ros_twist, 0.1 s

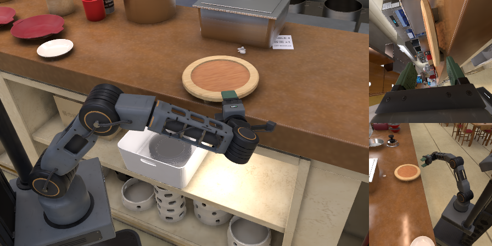R 580 -49 1054, 24 96 -13, -4 -13 -99, 66. Camera 243 -810 1705, 20 73 -65, 95 -31 -6

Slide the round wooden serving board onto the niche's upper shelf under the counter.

twist: {linear: {x: 0.002, y: 0.020, z: -0.003}, angular: {x: 0.00, y: 0.00, z: 0.00}}
gripper: {position: 0.066}
